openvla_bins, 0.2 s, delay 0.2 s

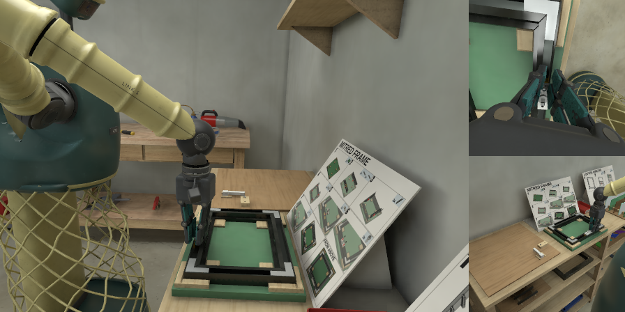R -92 185 728, -3 97 25, -98 -8 20, 14. Camera 1294, 3 -97 -25

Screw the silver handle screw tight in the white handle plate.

133 128 130 130 49 108 31
